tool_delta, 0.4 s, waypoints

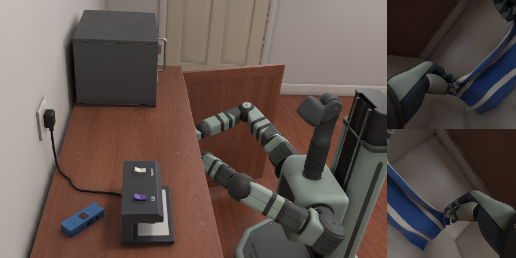R -141 966 1456, -74 67 -10, -67 -74 -7, 0, tips 13 36 105, 17 46 106, 2 41 106, -11 38 102. L -119 969 1271, -74 67 -1, 67 74 0, 0, tips 13 -35 105, 19 -46 106, 3 -44 105, -10 -38 102. Camera 1512, 4 51 86, 100 -8 0

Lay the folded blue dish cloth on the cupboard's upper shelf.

R501429503540500501500t501516493i499491496m501495497r500501500 L505571502459505505500t501484494i498511496m500503499r500500500
